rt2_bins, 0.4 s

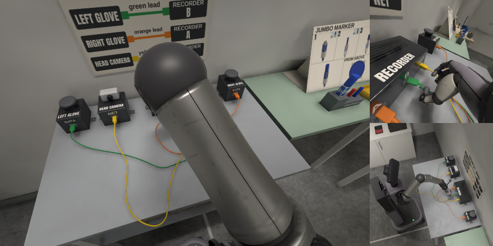R 572 -244 82, 49 -10 -87, -19 -98 0, 20, tips 14 17 90, 14 62 92, 5 37 63, -8 34 55. Base. Head -26 50. Camera 120 -35 569, 58 -29 -76, -44 -90 0

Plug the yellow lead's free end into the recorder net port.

0 145 124 105 128 128 128 192 128 128 128 128 128 128 128 128 128 128 128 128 128 128 128 128 128
